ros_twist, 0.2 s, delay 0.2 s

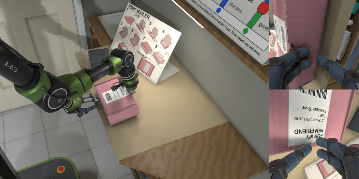R 562 58 111, 11 53 -84, -26 83 49, 7, tips 0 -13 146, 12 12 147, -12 11 147. L 410 80 33, 89 8 -45, -45 -3 -89, 9, tips 0 12 146, 12 -16 149, -12 -11 147. Base. Camera 227 -754 961, 30 64 -70, 91 -41 1

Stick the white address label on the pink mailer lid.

right_twist: {linear: {x: 0.014, y: -0.001, z: -0.026}, angular: {x: 0.00, y: 0.00, z: 0.00}}
right_gripper: {position: 0.006}
right_thumb: {thumb_x: 0.000, thumb_y: 0.000, thumb_z: 0.000}
right_index: {index_x: 0.000, index_y: 0.000, index_z: 0.000}
right_middle: {middle_x: 0.000, middle_y: 0.000, middle_z: 0.000}
left_twist: {linear: {x: 0.008, y: -0.003, z: -0.007}, angular: {x: 0.00, y: 0.00, z: 0.00}}
left_gripper: {position: 0.011}
left_thumb: {thumb_x: 0.000, thumb_y: 0.000, thumb_z: 0.000}
left_index: {index_x: 0.000, index_y: 0.015, index_z: -0.007}
left_middle: {middle_x: 0.000, middle_y: 0.000, middle_z: 0.000}
cmd_vel: {linear: {x: 0.000, y: 0.000}, angular: {z: 0.00}}
